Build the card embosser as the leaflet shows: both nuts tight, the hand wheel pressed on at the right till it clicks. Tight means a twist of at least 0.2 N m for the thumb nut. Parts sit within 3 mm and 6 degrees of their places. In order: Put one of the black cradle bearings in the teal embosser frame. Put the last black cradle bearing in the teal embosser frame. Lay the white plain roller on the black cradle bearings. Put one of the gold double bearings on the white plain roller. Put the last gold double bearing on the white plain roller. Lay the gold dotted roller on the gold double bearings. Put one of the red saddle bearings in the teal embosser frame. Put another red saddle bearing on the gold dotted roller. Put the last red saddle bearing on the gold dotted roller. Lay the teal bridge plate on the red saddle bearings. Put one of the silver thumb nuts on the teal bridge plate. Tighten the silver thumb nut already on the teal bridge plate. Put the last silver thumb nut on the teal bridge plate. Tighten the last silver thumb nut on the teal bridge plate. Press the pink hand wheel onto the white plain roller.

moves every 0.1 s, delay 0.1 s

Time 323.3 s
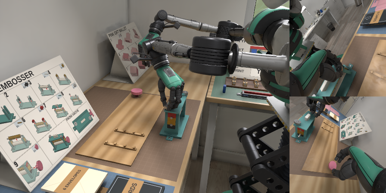C525 R505593549500600499441499419028t515525624i523569626m506568626r490540566l479539560e598562575 L520606463500600501436499577014t515469624i524440626m507441625r490460563l479461557e539545411

L500500500500497500500t500501500i500499500m500499500r500500499
L500500500500491500500t500501500i500498500m500498500
L500500500500484500500t500502500i499498500m500498500
L500500500501469500500t500503500i500496500m500496500e498503488
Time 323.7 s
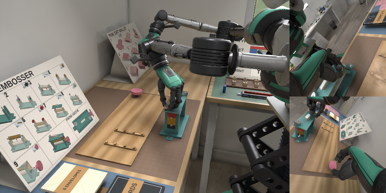C525 R505593549500600499441499419028t515525624i523569626m506568626r490540566l479539560e598562575 L520606463500600501430499572017t515470625i524439626m506439625r490460563l479461557e539545411

L500499499500455500500t500506500i500492500m500493500r500500501l500500501
L500499499500446500500t500504500i500493500r500500502
L500500499500444500500i500496500r500500503l500500502e498505461
L500500500501444500500m500498500
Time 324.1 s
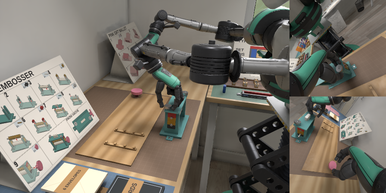C525 R505593549500600499441499419028t515525624i523569626m506568626r490540566l479539560e598562576 L520606463499600500400499508029t515475625i524431626m506432625r490460564l479461558e538548400

L500499500501445500500e503499450
L501500500501445500500
L500500499501444500500e510494447
L500499500501444500500
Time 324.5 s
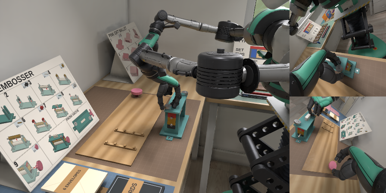C525 R505593549500600499441499419028t515525624i523569626m506568626r490540566l479539560e598562576 L520606464498600499417498445029t515476625i524432626m506431625r490460566l478461559e539548386

L500499500501448500500
L501499500501466500500e511491473
hold
L500500501501497500500
